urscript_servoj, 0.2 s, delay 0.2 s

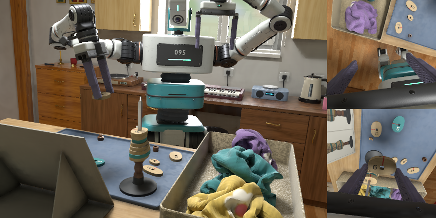R joints 110 58 -91 88 -69 92 -35, 504 -293 301, 11 28 -95, -92 39 1, 71. L joints 127 31 -69 104 -45 115 -90, 281 120 455, 0 0 -100, 0 -100 0, 128. Torso joints 396. Base. Camera 1514 -179 514, -96 8 -25, 7 100 4
servoj([1.9196, 1.0180, -1.5925, 1.5304, -1.2085, 1.6080, -0.6078]) # right
rq_move(114) # right
servoj([2.2185, 0.5412, -1.2124, 1.8138, -0.7840, 2.0147, -1.5747]) # left
rq_move(0) # left
set_torso([0.396])
set_base([0.000, 0.000, 0.0000])

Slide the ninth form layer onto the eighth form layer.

servoj([1.9414, 0.7626, -1.5651, 1.3107, -1.2108, 1.6233, -0.5310]) # right
rq_move(131) # right
